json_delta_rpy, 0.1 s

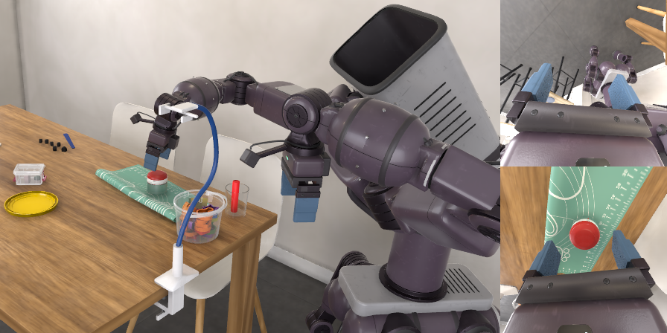R 779 -291 107, 20 -8 -98, -38 -93 0, 86. L 521 360 306, -1 1 -100, 0 -100 -1, 94. Camera 770 1186 741, -17 -90 -40, -99 15 8

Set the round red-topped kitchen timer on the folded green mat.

{"right": {"position": {"x": -0.6, "y": 0.3, "z": 10.0}}}
